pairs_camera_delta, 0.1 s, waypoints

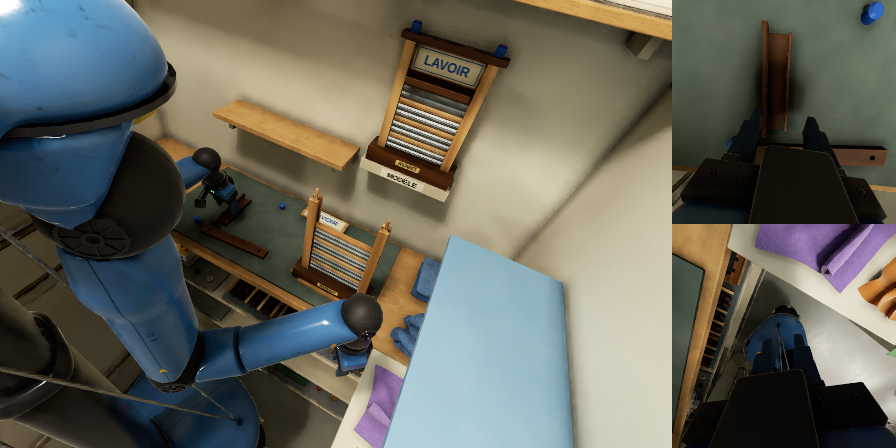R 11 318 706, -16 70 70, 21 72 -67, 26. L -367 -63 1052, -4 50 87, 85 48 -24, 54. Base. Camera 1696, 15 -70 -70

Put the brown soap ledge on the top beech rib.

R: position x=+0 y=+0 z=+0 rotation rx=+0.0 ry=-0.2 rz=-0.3 | L: position x=-5 y=-6 z=+39 rotation rx=+5.0 ry=-1.7 rz=-7.6 | base forward=+0 left=+0 turn_left=+0.0
